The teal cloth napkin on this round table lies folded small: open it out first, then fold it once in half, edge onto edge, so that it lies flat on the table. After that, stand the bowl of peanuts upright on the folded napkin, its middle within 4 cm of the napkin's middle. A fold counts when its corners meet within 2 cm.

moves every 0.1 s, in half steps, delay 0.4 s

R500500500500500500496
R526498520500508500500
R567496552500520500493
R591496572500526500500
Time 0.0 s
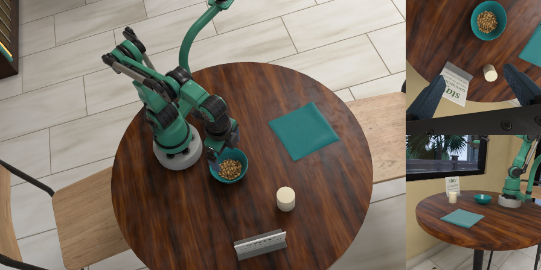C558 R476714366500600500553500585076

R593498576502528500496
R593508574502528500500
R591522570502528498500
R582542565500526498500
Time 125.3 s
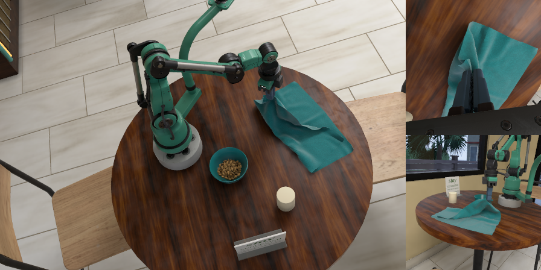C558 R508755434500600500556500583002

R527540534500526498500
R521540528500520498500
R518542524500518500500
R516540521500518500500
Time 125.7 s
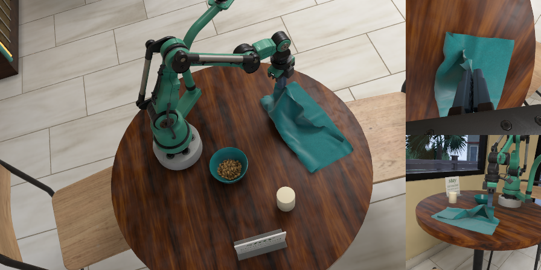C558 R516760444499600500574500567002

R509524513
hold
hold
hold
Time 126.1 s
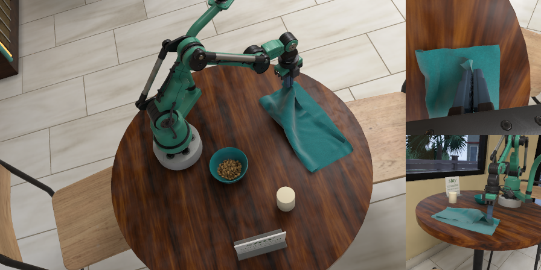C558 R520768450500600500583500555002

R500500500
R502506502500502500500
R509518505500504500500
R511526507
R506526503
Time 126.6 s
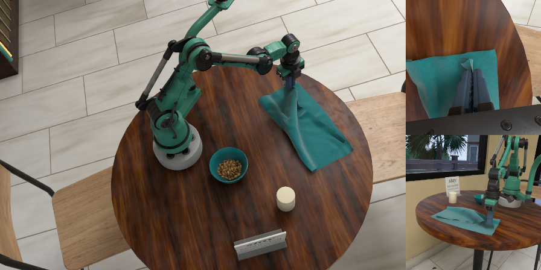C558 R522771451500600500586500552002

R502520502500502500534
hold
hold
hold
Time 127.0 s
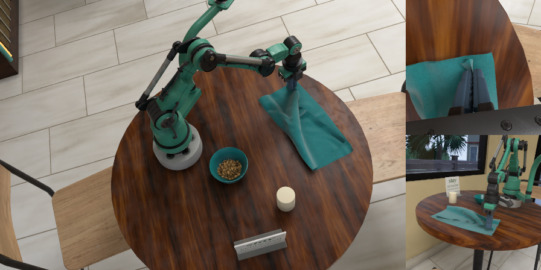C558 R523775452500600500586500550002

hold
hold
hold
hold
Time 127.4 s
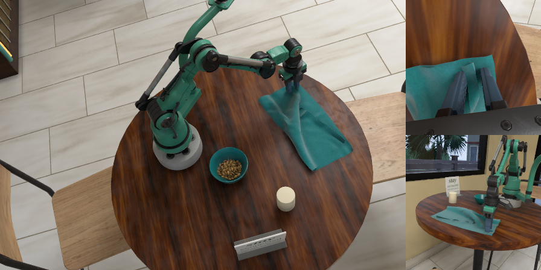C558 R523777452500600500587500549036

hold
R500500502500500500491
R500500504500500500482
R502500504
R504500502500500500488
hold
R502500502500500500495
hold
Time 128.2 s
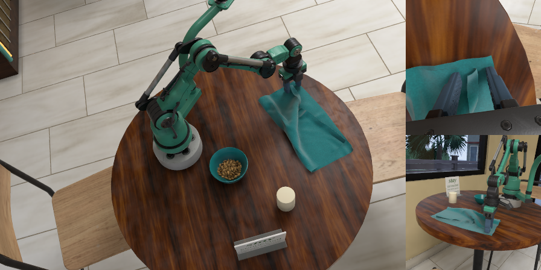C558 R523777453500600500587500549021

R502500502
R504500502
hold
R502500502
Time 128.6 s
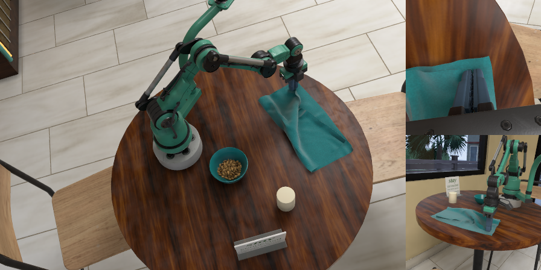C558 R524777453500600500587500549002

hold
R501490506
R499480510
R497484516
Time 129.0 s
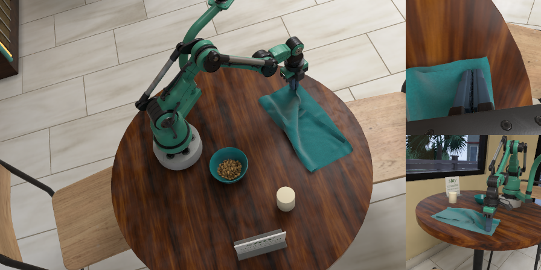C558 R525777454500600500587500549002

R498494522
R499500514
R500500504
hold
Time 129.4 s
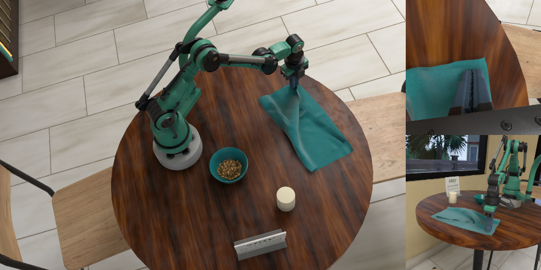C558 R525774455500600500587500549002

hold
hold
R500512500
R500524502
R500518502
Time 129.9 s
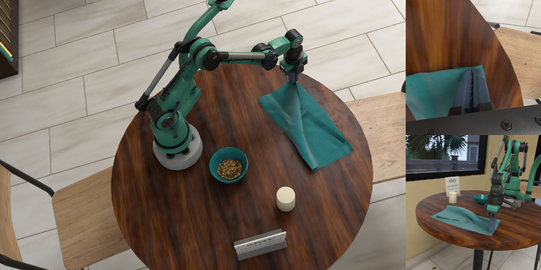C558 R524774458500600500587500549002

hold
hold
R498500500500500500520
hold
hold
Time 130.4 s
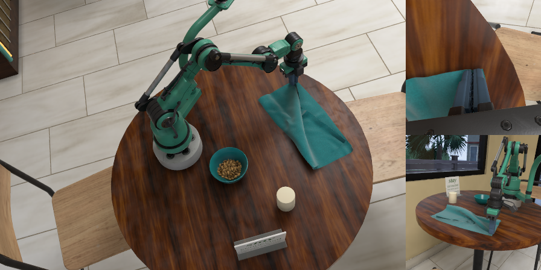C558 R525777458500600500587500549002

hold
R502500500
R508502499
R512502501
R515502507
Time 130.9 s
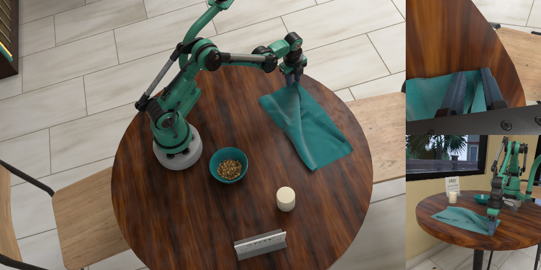C558 R524777458500600500587500549022

R517502508500498500496
R517500508
R515500509
R509502505
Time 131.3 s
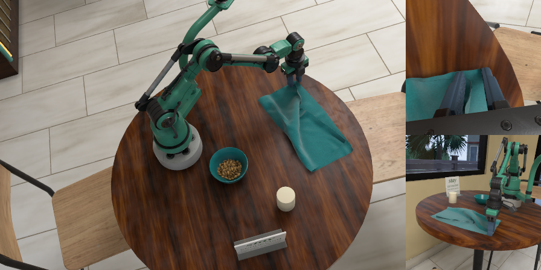C558 R526778458500600500587500549022

R504500502
R500484498
R497466494500502500505
R495456486
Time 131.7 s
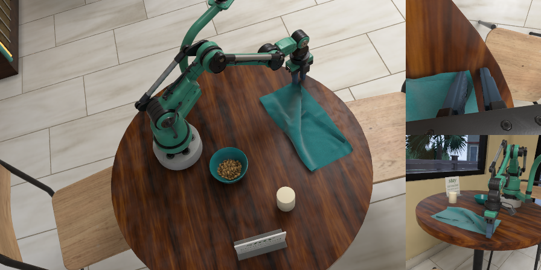C558 R529778460500600500587500550018

R494452474500500500512
R491450465
R489452463
R492472477
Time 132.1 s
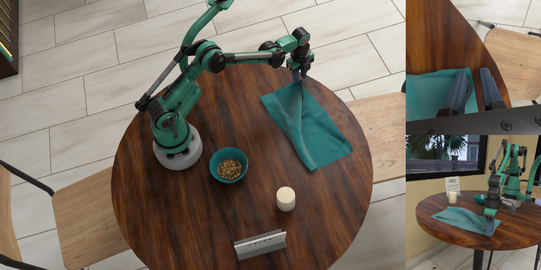C558 R530774460500600500587500550018

hold
hold
R500500500
hold
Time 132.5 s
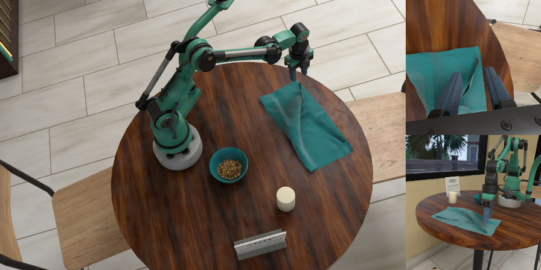C558 R527763452500600500587500550030

hold
R524496454
R546490409500502500500
R550490393
R548494393500502500500
R548498391
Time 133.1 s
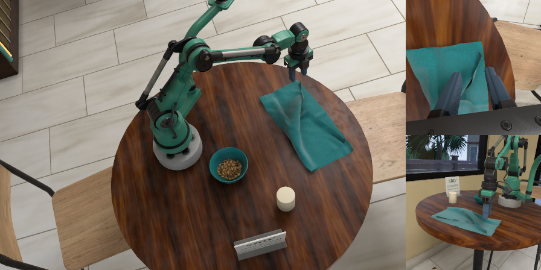C558 R529762448500600500587500550030

R543502398500502500500
R541504398
R536504408500502500500
R523502442
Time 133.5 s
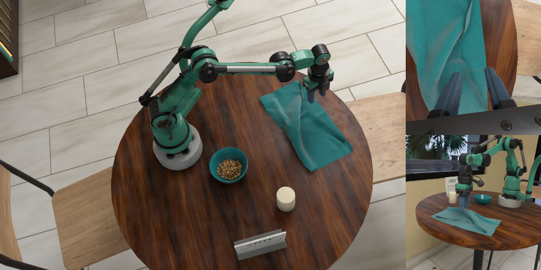C558 R540760424500600500588500548030

hold
R502500498
hold
R500504500
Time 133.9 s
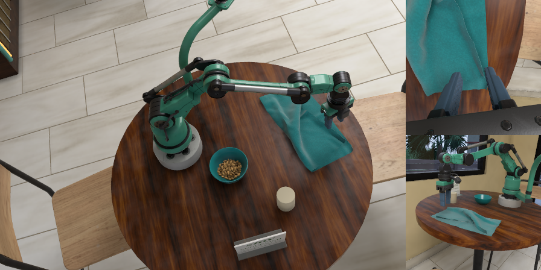C558 R547761406499600501588500547030

R506522499500492498500
R512540499500482498500
R514548499500478500500
R514548497500478500500
R508538497500486500500
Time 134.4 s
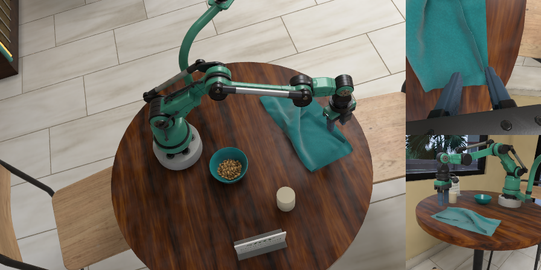C558 R547761405500600501588500547030

R502528500
R500524500
R500522500
R500512500
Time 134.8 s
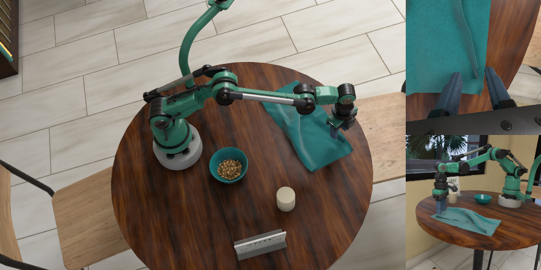C558 R550771405500600500580500560030

hold
hold
R500500500500500500470
hold
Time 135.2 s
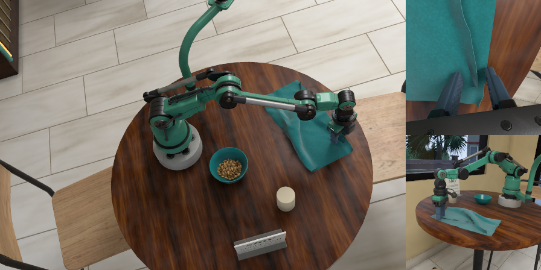C558 R551777405500600500579500561030

hold
hold
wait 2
R502492498
R505476493500502500500
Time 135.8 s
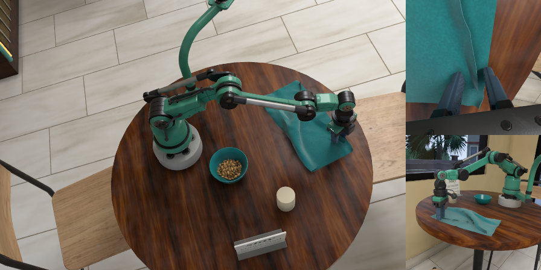C558 R551777405500600500579500561015

R511472485500512500500
R516484474500524500500
R517498468500528500500
R515504466500528500500
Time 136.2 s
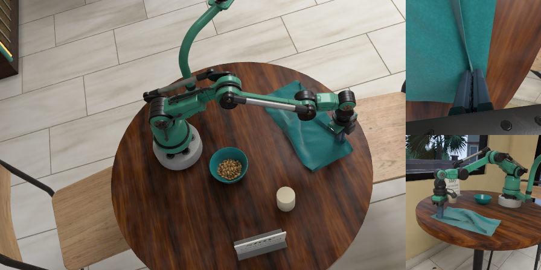C558 R551775404500600500579500561002

R510506475500520500500
R505504487500510500500
hold
hold
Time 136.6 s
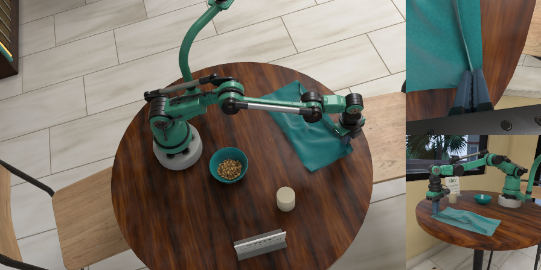C558 R554773399500600501588500547002

hold
hold
R498506502
R496514502
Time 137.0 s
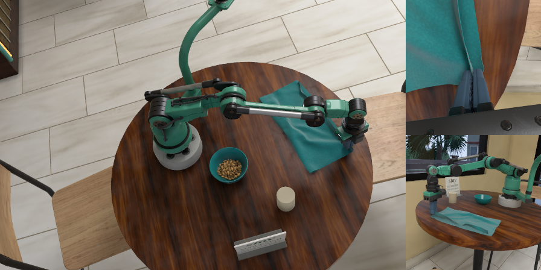C558 R555774396500600501591500541002

R498518502
R502516502
R502510502
R500502502
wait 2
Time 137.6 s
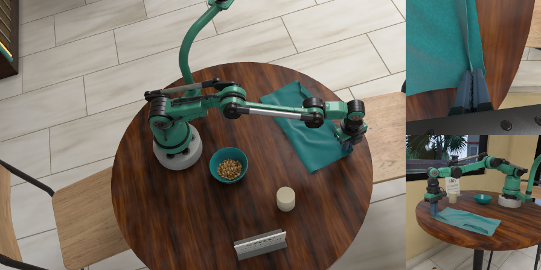C558 R555776396500600501591500541002

R500500500500500500518
hold
hold
hold
R502500500
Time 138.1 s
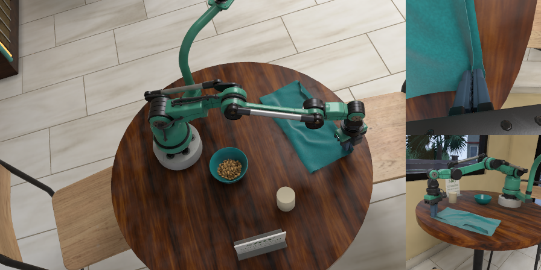C558 R555777397500600501591500541002

R506500501500500498500
R510502503500500496500
R513502505499500494500
R515500507499500494494
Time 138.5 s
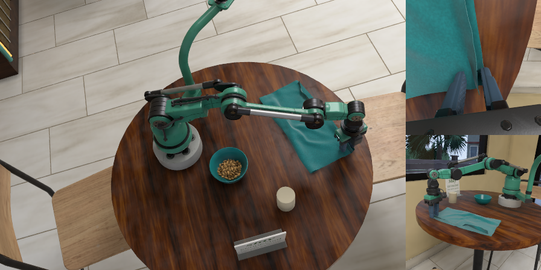C558 R555777397500600501591500541020

R515500507499500492500
R515500507499500492496
R508502503
R502500502500500498504
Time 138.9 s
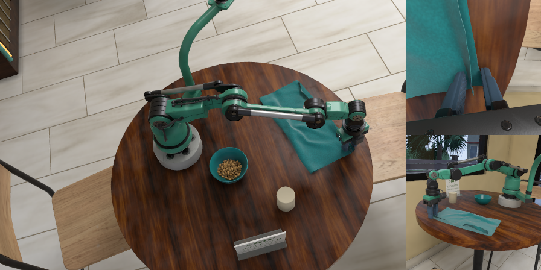C558 R557778398503600500591497541020

R498482502
R493460507500500500508
R479450516500498504500
R464448523501496508508
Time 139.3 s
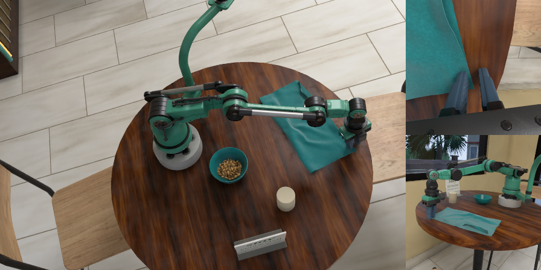C558 R560778399507600500591493541016

R453448531501494510500
R451452531499492510500
R470472519
R491492507
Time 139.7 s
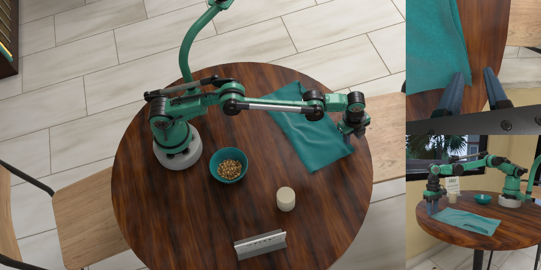C558 R558771400507600500591494541026

R498498500502500502500
R500500500
hold
R497500508
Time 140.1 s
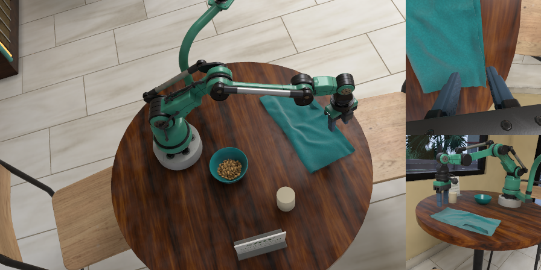C558 R549761406501600500589500545034

R482498546500498500500
R466496588500494500500
R456496607500492500500
R456496607500494500497
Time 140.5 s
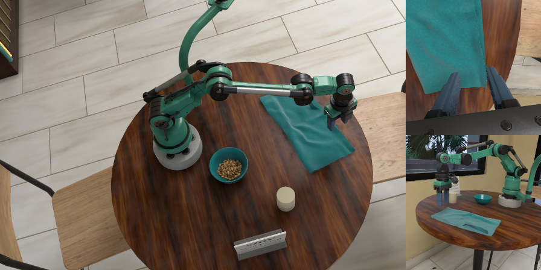C558 R548761406500600501589500545034

R455498603
R451502603
R451504601
R454504591
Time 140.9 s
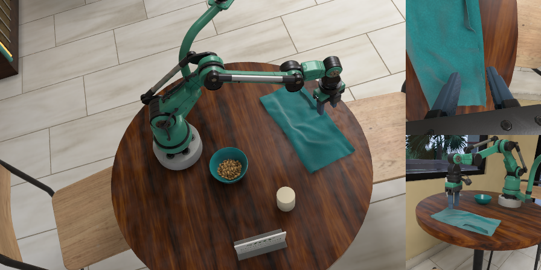C558 R542761423500600500587500549034

R473502555
R492502517
hold
hold
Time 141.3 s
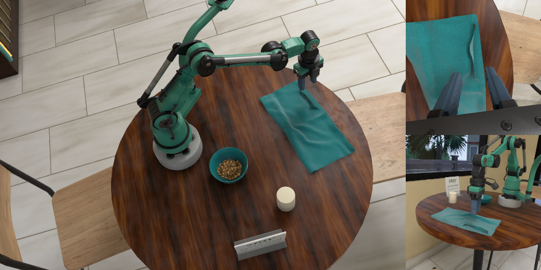C558 R532761445500600500587500550031

hold
hold
R502520502500508500500
R504540502500518500497
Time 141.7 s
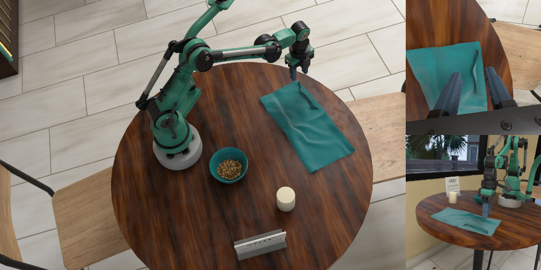C558 R528761452500600500587500550031

R504548502500524500500
R504546502500522500500
R504538502500512500500
R502528502
R500524500
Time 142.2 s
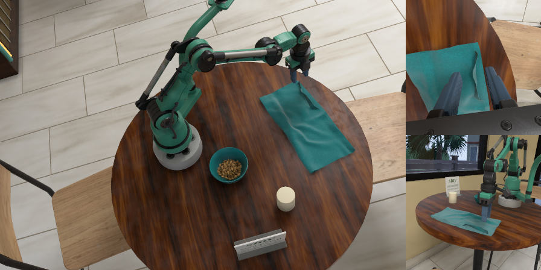C558 R528766452500600501590500544031

R498524500500500500472
R500514500
hold
R500500500
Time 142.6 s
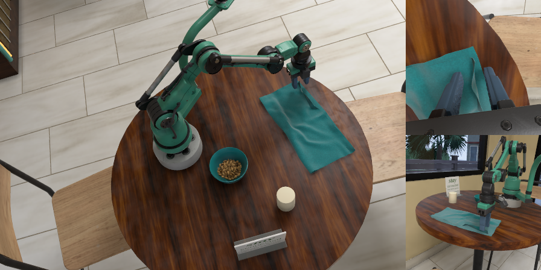C558 R529774453500600500594500534028

R498498500
R497488506500498500500
R491480513500494500500
R486486519500480500500
